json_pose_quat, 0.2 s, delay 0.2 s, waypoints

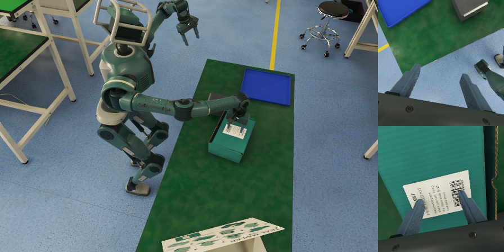R 621 -163 101, -1 1 -100, -95 32 1, 60. L 346 280 341, 34 0 -94, -72 -64 -26, 70. Base. Camera 425 -1138 1215, -4 65 -76, 100 8 3
{"right": {"position": [0.621, -0.163, 0.101], "rotation": [0.001, 0.581, -0.814, -0.004], "gripper": 0.060}, "left": {"position": [0.346, 0.280, 0.341], "rotation": [0.074, -0.892, 0.417, -0.156], "gripper": 0.070}, "base": [0.000, 0.000, 0.000]}

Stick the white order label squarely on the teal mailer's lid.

{"right": {"position": [0.621, -0.163, 0.084], "rotation": [-0.002, 0.581, -0.814, 0.000]}, "left": {"position": [0.347, 0.280, 0.341]}}
